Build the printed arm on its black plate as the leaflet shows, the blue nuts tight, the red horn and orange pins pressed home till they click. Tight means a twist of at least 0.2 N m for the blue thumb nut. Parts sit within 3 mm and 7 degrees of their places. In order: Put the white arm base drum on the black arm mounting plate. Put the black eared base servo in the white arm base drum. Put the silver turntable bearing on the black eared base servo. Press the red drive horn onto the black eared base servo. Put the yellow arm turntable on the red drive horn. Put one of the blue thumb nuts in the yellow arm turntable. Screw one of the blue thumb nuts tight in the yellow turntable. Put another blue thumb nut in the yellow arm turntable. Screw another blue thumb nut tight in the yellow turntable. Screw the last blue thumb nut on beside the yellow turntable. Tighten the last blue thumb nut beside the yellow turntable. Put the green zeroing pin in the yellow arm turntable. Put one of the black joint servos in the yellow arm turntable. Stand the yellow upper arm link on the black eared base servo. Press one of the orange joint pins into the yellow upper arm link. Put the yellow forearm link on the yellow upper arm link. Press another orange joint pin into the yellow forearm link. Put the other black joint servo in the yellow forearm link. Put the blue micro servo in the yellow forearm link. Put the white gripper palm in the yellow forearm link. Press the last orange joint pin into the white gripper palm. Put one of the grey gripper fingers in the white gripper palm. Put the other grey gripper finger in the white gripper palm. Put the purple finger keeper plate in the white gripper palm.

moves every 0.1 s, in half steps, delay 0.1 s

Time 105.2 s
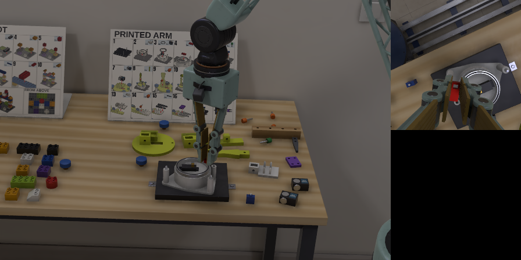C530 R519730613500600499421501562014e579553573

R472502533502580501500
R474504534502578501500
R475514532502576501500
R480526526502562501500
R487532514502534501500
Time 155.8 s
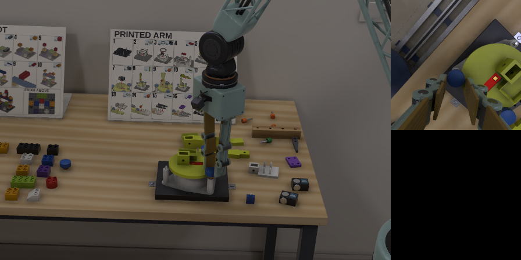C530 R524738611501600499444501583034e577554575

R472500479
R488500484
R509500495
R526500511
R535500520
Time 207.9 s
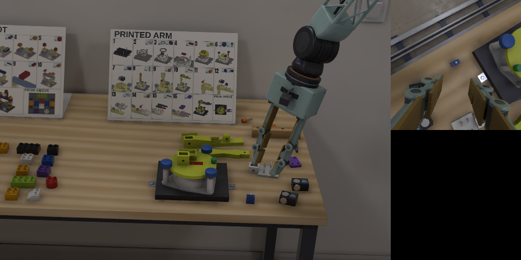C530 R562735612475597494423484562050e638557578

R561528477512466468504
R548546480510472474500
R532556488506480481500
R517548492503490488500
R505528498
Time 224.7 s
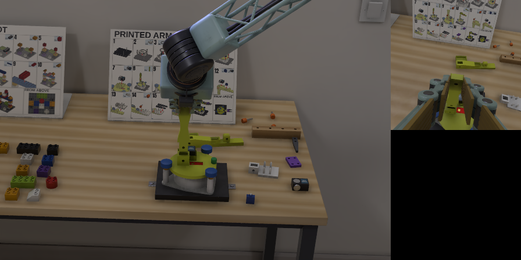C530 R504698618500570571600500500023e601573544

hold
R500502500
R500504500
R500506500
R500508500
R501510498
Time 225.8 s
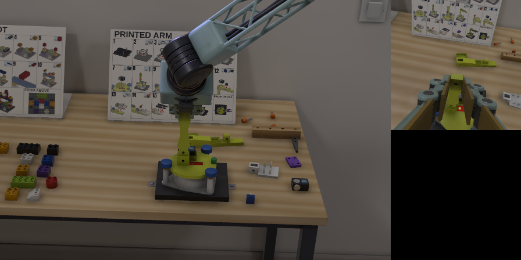C530 R504702618500571571600500500023e599574545

R500524500
R500520500
R500512500498500499500
hold
hold
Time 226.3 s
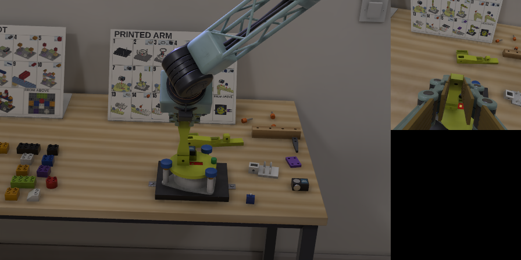C530 R504707618500571571600500500023e597577545

R500502500500500500510
R500502500500500500509
hold
hold
hold
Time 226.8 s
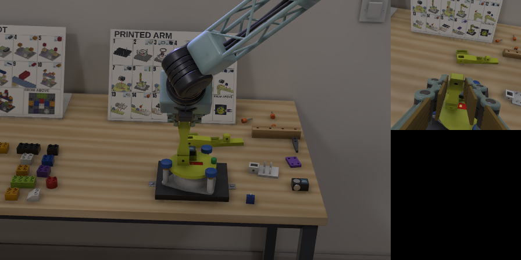C530 R504707618500570571600500500032e597577545

hold
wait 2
R500484500
R502462501
R506434505497502501500
R514422517495502502500
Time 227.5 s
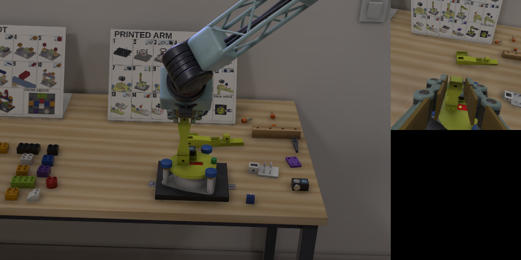C530 R504704618500571571600500500032e599575545

R533444543489506504500
R549482566484508506500
R561522584482510507500
R568542587479510508500
R569554590479512508500
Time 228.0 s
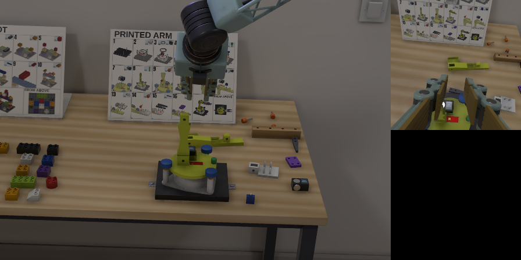C530 R514694631501578563600504494032e611566554

R568552587479512508500
R567552585479512508500
R568552587477512507500
R570554588477512507500
R570554588480512506500
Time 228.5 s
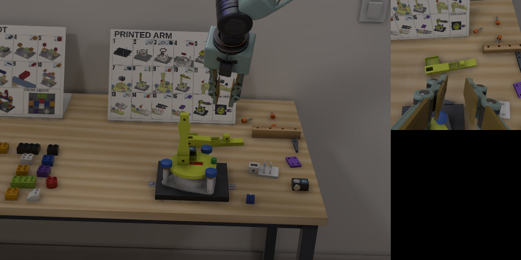C530 R533709655501589546598509481032e619566573

R568554587480512506500
R568552587479514504500
R568552587479514504500
R568554587480514504497
R569554590480514504497
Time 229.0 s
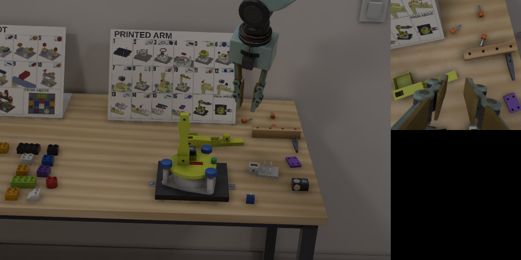C530 R552724679501596527594509467032e625572596

R568554587481514503500
R568554587481514503500
R566554587481512503500
R563558581482512501500
R553560568487512501500
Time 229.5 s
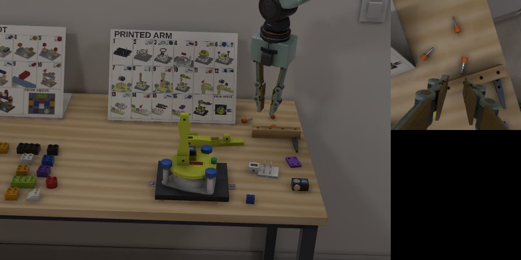C530 R571739703500600507589503454029e631586622

R532554541493506501500
R512540516500502500500
R502522501
hold
hold
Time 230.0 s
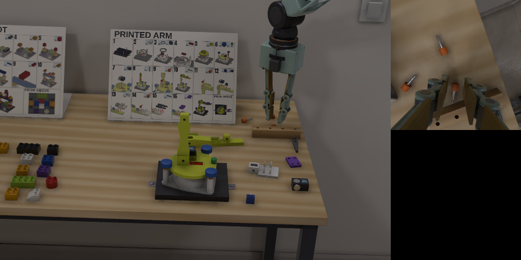C530 R579751713500600499586499449029e633597636

hold
R497512501500500500500
R497524501
R499532502
R500524500
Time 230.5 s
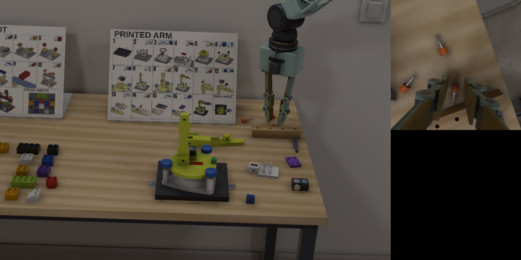C530 R579754713500600500586500449029e633598636

R500514500
hold
hold
R500500500500500500471
hold
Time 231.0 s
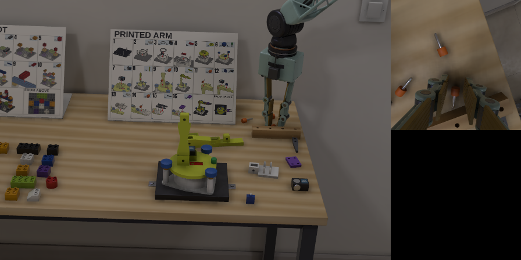C530 R579757713500600500586500449029e632599637

hold
hold
hold
hold
hold
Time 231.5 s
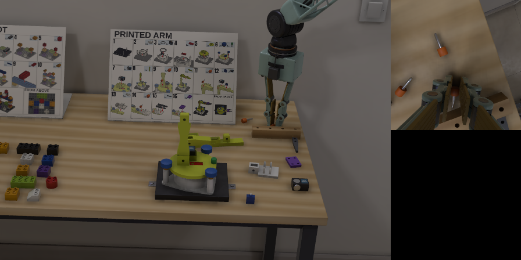C530 R579757713500600500586500449014e632599637

hold
R500484500
R499462497500502500500
R495432491500506500500
R486416483500512500500
R475412463498526499500
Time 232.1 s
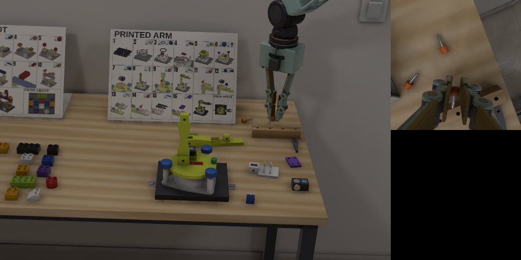C530 R578747712499600501584501446014e634595634

R463420446498538499500
R452436430499548497500
R446448421496554498500
R441456417496556498500
R441456417497558501500
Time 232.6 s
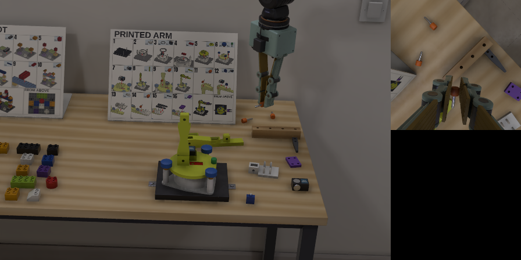C530 R566728695500600501555501416014e632582619

R441456417497558501500
R443458417496558500500
R443458417496558500500
R443458417497558501500
R441456417497556501500
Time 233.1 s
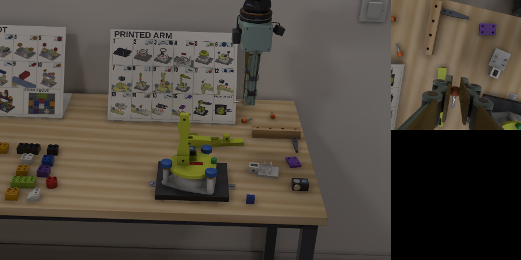C530 R550716672500600501501501400014e627575603

R441456417497556501500
R443458417497558501500
R443458417497558501500
R443456417497558501500
R441458417496558500500
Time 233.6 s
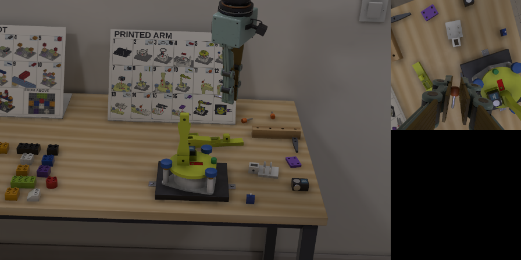C530 R534703649500600502448501415014e623570589

R441458417496556500500
R440458418497556501500
R443456417497558501500
R443458417497558501500
R443464417497556501500
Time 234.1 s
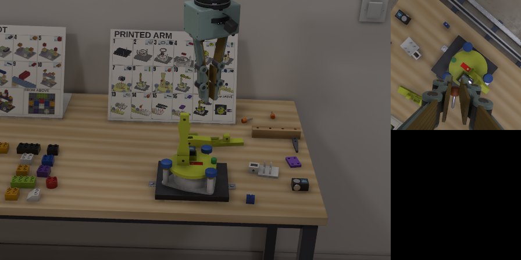C530 R517691627501600501411501455014e617569576

R444474420497554501500
R450506431499548502500
R461542445499540502500
R476568470497524501500
R490574487497510503500
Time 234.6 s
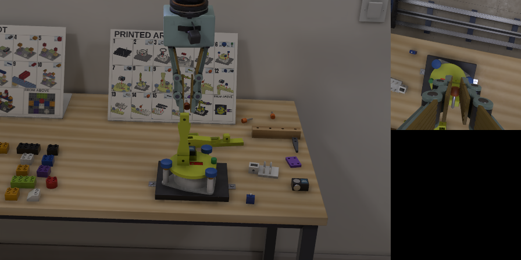C530 R504693608502600501400502499014e609571567

R498574499
R502574501
R502574501
R500574500
R500572500
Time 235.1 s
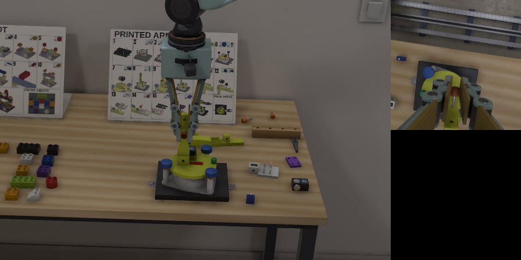C530 R504713607501600499400501501014e603577569

R500570500
R500572500
R500572500
R500558500
R500542500
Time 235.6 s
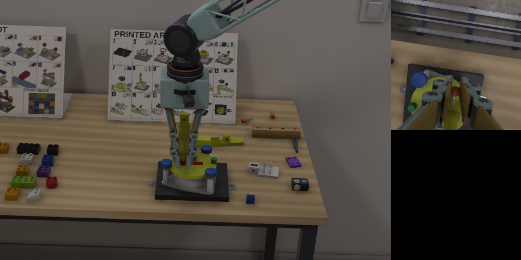C530 R504733607501600499400501501014e596584572

R500520500
R500504500
hold
hold
R501500503503500499500
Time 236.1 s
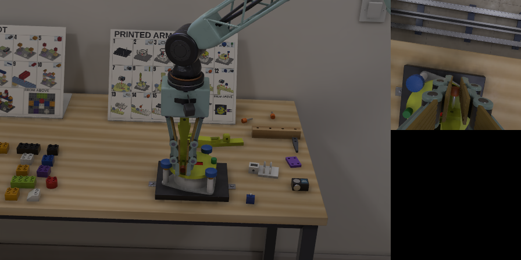C530 R504737608500600500400500501014e595586573

R500500504504498500500
R500500504
R501498507
R500498509
R500500509
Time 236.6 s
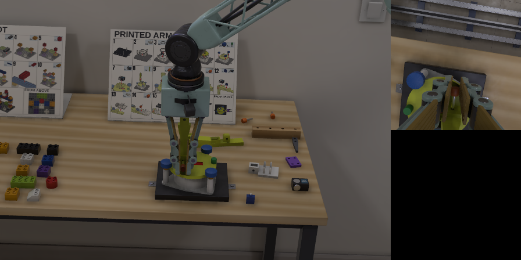C530 R504737609500600502400500500014e595586572

R500502509500502500500
R500500511
R499498513500504500500
R496500514500506500500
R498500514500506500500
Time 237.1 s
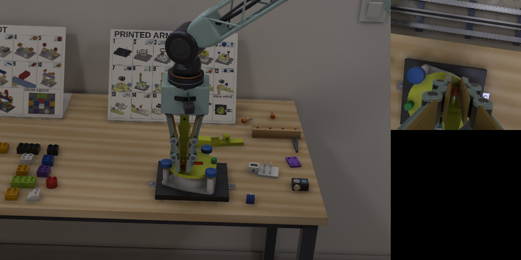C530 R504737612500600501400500502014e595586574

R498500514500506500500
R501500513
R501500513500504500500
R500500511
R501500512
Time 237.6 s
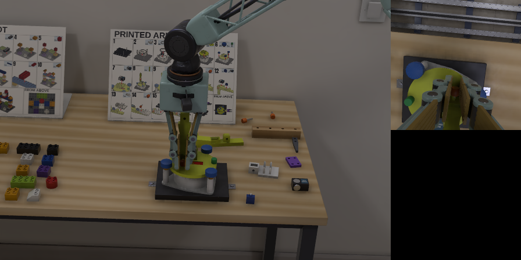C530 R503737615500600500400500507014e594588576

R501500512
R501500512
R502500510
R500500509
hold
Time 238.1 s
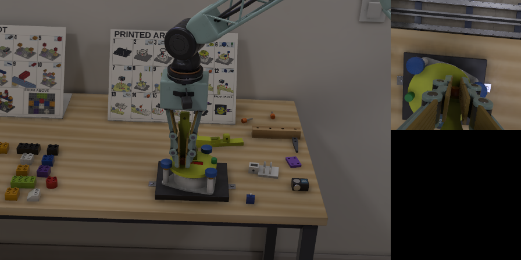C530 R503737617500600500400500507014e595588578

hold
R501502503
R500502500500498500500
R502502496500494500500
R501502494500492500500
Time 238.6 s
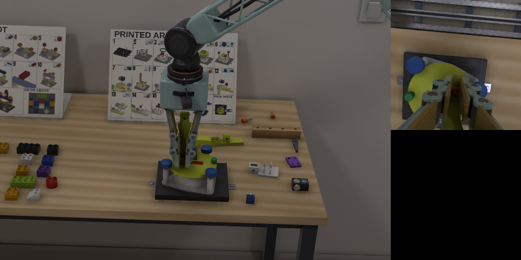C530 R503737617500600500400500506014e594588578

R500502496502494501500
hold
R501500498
hold
hold
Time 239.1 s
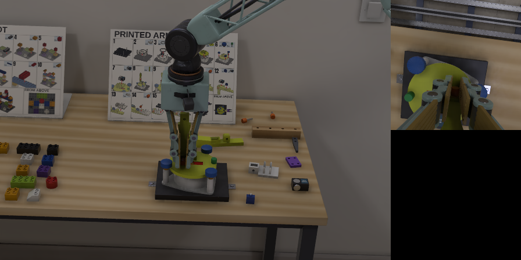C530 R504737616500600501400500503014e595588577

hold
R500500500498500499510
R500500500498500499507
hold
hold
hold
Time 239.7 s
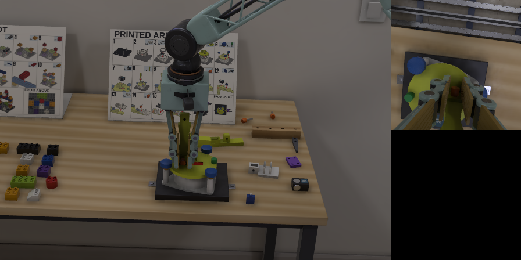C530 R504737616500600500400500503021e595588577

hold
R500484500
R500464500
R500436500
R498420499
R500410500
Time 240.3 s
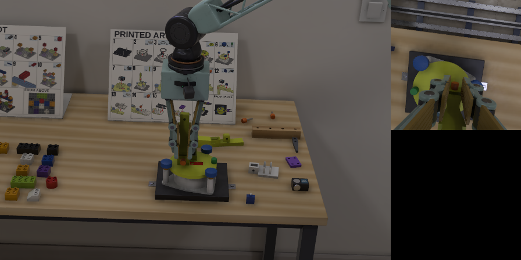C530 R504727616500600501400500503021e597585576

R500412500
R500412500
R500412500
R499410502
R500412504501502498503
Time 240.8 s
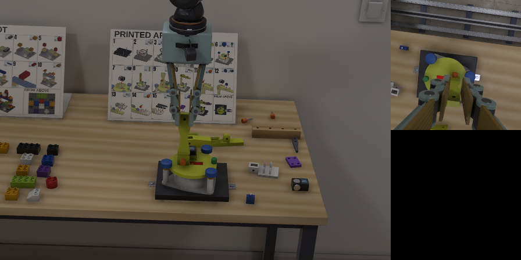C530 R504702616499600501400499503021e605576573

R503424519501512498503
R505442537499524497504
R509490563498538499500
R510538581498550499504
R511566588498554499500
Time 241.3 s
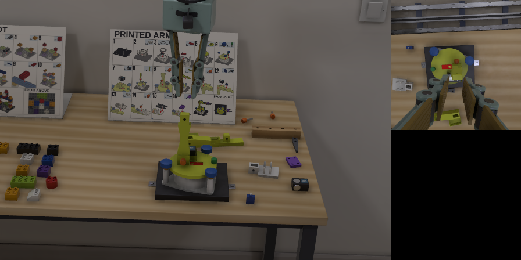C530 R505689626500600501403500525028e609574575

R512574586500552500503
R513574585502552501500
R513576585504554502503
R512578586504554502500
R512576586504552502503
